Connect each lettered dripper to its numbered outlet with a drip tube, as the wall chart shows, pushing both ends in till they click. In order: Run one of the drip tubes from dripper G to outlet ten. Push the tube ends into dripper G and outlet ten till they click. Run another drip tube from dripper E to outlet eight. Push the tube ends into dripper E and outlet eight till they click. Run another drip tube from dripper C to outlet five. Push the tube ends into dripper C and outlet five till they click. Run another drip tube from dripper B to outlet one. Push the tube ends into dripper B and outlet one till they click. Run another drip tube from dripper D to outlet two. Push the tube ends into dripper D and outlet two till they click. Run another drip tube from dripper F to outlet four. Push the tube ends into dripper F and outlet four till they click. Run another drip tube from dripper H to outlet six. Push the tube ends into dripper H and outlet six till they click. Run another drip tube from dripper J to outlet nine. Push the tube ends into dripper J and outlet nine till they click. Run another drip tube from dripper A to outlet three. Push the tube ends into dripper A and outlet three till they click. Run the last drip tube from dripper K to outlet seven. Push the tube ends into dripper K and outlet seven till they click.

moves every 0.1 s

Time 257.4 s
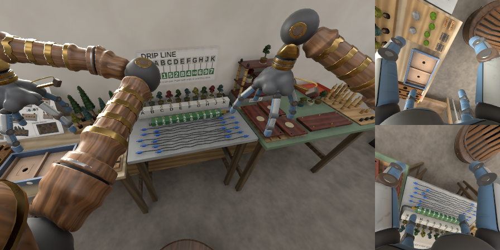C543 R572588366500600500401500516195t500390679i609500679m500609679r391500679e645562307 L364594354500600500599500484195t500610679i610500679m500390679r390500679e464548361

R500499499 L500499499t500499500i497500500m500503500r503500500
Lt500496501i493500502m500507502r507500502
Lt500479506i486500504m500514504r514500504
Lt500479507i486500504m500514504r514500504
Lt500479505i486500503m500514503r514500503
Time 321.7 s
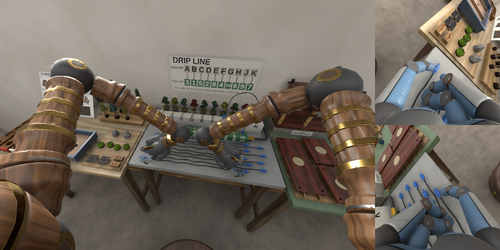C543 R567663349570570488430571510000t500533624i522500679m500471567r477500678e596547338 L442661368429570510431428512000t500467625i523500679m500528567r477500679e411548359

Lt500499495
Lt500499496
R503501499 L500500499
R511506498 L498502500t500498498
R519512497t500501496 L496504502
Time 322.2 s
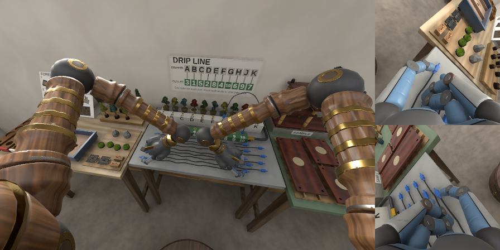C543 R569664349570570488430571510000t500533625i522500679m500471567r477500678e597548338 L442662368429570511431428512000t500467625i523500679m500528567r477500679e411548359

R515512497501499501500 L496504502
R505508496501500500500 L496504502
R498503488500507500500 L495505501
R497501481500512500500t500502498 L495505501500499499500t500499496
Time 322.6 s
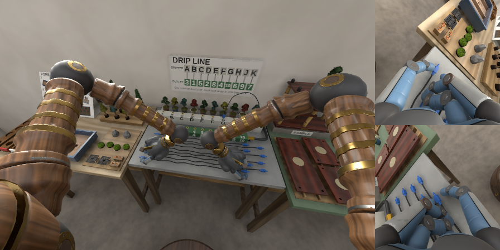C543 R572668346569571485431571513000t500533624i522500679m500471567r477500678e600551338 L440664369429570510431428512000t500467625i523500679m500528567r477500679e409550359

R499500486500509500500 L496505502t500499495
R500500494 L496505502t500499496
R500500500 L498507501
R501501503 L499508500t500498498
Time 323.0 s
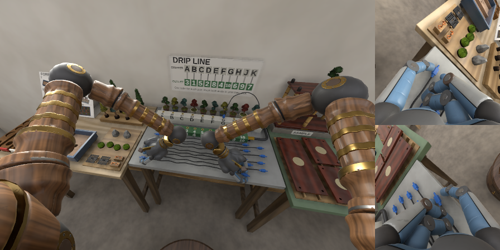C543 R572669343568571480432571519000t500533625i522500679m500471567r477500678e602552337 L438667370429570510431429511000t500467624i523500679m500528567r477500679e408552359

R501503502t500501496 L500507499
R500504500t500501495 L501505498
R500503499t500501496 L501502499
Rt500501497 L500500499r501499500
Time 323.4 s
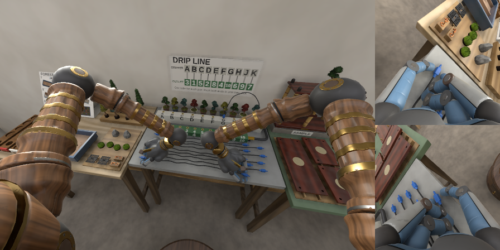C543 R572670344568571480432571518000t500533624i522500679m500471567r477500678e601553337 L438670370429570510431429511000t500467625i523500679m500528567r478501678e408554359

Rt500502498r500500501 Lt500499496r500497501
Rr501501501 Lt500499495r500496501
Lt500499496r499495501
hold
Rr500502501 Lt500498498i494500500r499497500
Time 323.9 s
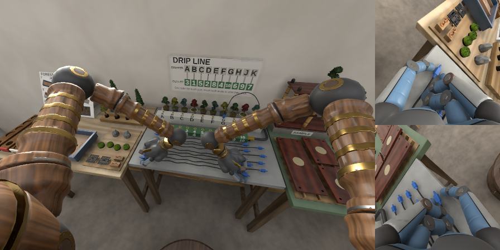C543 R572670344568571480432571519000t500533625i522500679m500471567r479499679e601553338 L438670370429570510431429511000t500467624i522500679m500528567r478500679e408554359

Rt500501496r499503501 Li490500496r506499500
Rr498503500 Li489500495r511499495
Rr497504500 Li489500494
Rr496504499 Li490500495
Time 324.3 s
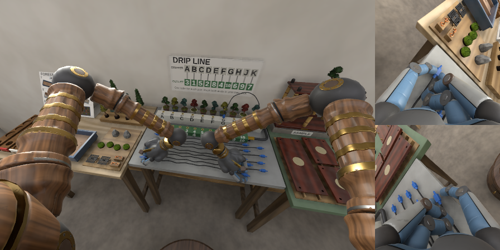C543 R572670344568571480432571519000t500533624i522500679m500471567r478500679e601553338 L438670370429570510431429511000t500467625i513500675m500528567r484500677e408554359

Rt500502498 Lt500499496i490500494r506500497
Ri501500500 Li491500495
Rr498502502 Li493500496r508500496
Rr501502501 Lt500498497
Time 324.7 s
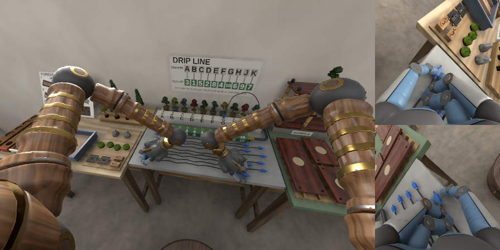C543 R572670344568571480432571519000t500533625i523500679m500471567r477501678e601553338 L438670370429570510431429511000t500467624i511500674m500528567r483500678e408554359

Rr504501500
Rt500501496r505500500 Lt500499495
Rt500501495i499500500r506500500
Rt500501496r503500501
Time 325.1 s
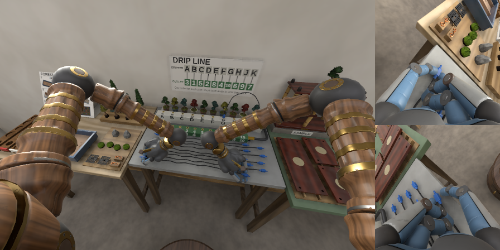C543 R572670344568571480432571519000t500533624i522500679m500471567r482500678e601553337 L438670370429570510431429511000t500468623i511500674m500528567r483500678e408554359

Rr499500501
Rt500502498r494501501
Ri494500500r498501501
Ri489500495r512501493
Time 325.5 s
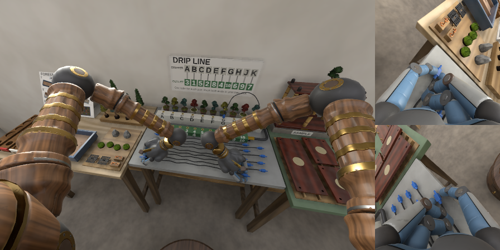C543 R572670344568571480432571518000t500533625i519500679m500471567r481499679e601553338 L438670370429570510431429511000t500468623i511500674m500528567r483500678e408554359

Ri490501494
Ri493501495
Rt500501496r506500497
Ri494500497
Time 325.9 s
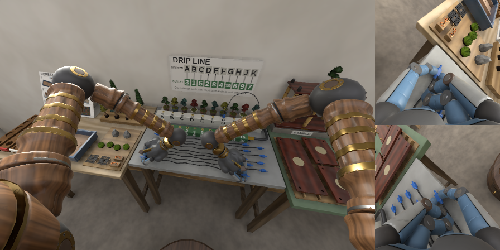C543 R572670344568571480432571518000t500533624i516500676m500471567r487501675e601553337 L438670370429570510431429511000t500468624i511500674m500528567r483500678e408554359

hold
hold
Rt500502498
Rt500502497
hold
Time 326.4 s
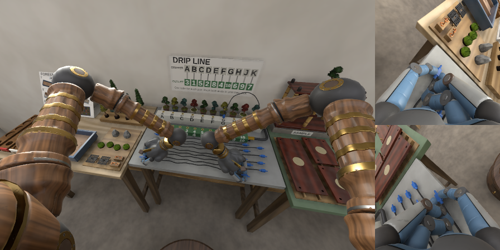C543 R572670344568571480432571518000t500533625i516500676m500471567r487501676e601553337 L438670370429570510431429511000t500468623i511500674m500528567r483500678e408554359

hold
R500495499 L501494499
R500490499 L501488499
R500483499 L501481499
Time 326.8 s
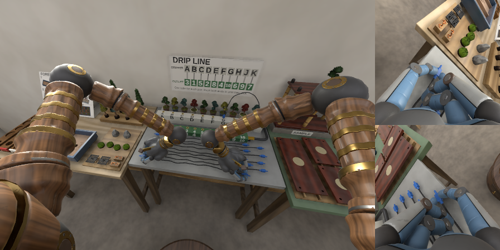C543 R572667344568571480432571518000t500533625i516500676m500471567r487501676e602552337 L438667370429570510431429511000t500468623i511500674m500528567r483500678e408552359

R500476499 L501474499
R499464504502502504500e510472490 L504460504500499495500e488469490
R498454509503505508500e518464484 L506448510499497491500e478460482
R497449517503511510500e522466480 L509442520499494488500e476462480
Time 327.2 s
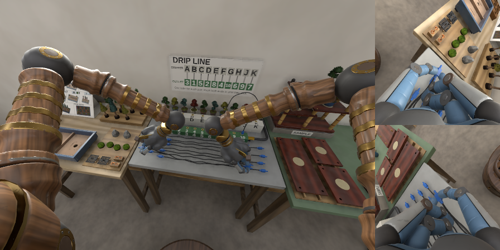C543 R571651347561576479428565524000t500533624i516500676m500471567r487501676e607540332 L441648374436576508424436510000t500468623i511500674m500528567r483500678e402539354

R497450525504517510500e522474480 L512443529498491487500e479470481
R498453533505519510500e518480483 L515446539499489486500e486478486
R499457537505519510500e513486487 L516451544500489486500e492487491
R500460539505518509500e509490490 L515454547500490487500e499493497
